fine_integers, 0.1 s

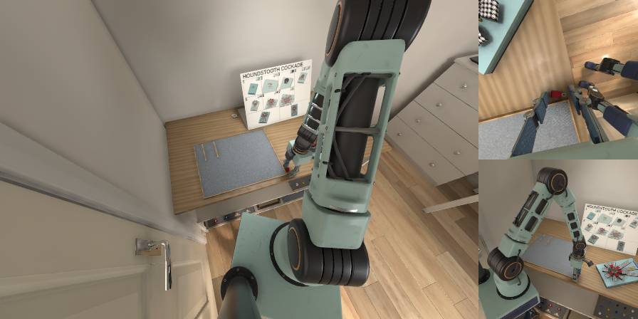R 402 -12 23, 0 0 -100, -87 -49 0, 50. Base. Camera -14 150 730, 50 11 -86, 22 -98 0
40173,-1192,2340,-27091,15903,-19,4983,0,0,0

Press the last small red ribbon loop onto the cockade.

40168,-1210,2115,-27020,16009,-26,4984,-13,-17,0
